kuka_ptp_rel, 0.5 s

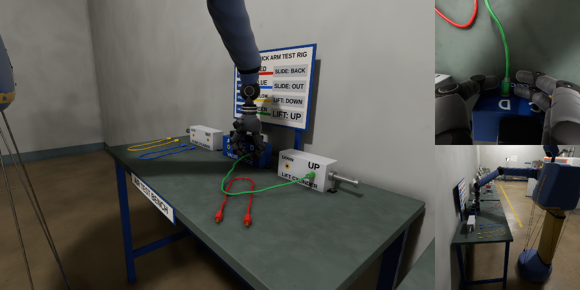R joints 90 39 -115 78 -65 5 37, 870 -368 41, 0 0 -100, -5 100 0, 28, tips 0 -27 160, 15 24 160, -15 24 159. Torso joints 848. Base. Camera 200 -1026 336, 60 76 -25, 79 -62 0

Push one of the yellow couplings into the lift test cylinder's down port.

PTP_REL {A1 2.36, A2 2.32, A3 1.27, A4 5.74, A5 -2.60, A6 -0.99, A7 2.47}
GRIP(30.5)
SET_thumb({thumb_x 0.0, thumb_y 0.2, thumb_z -1.6})
SET_middle({middle_x 0.0, middle_y -1.3, middle_z 1.1})
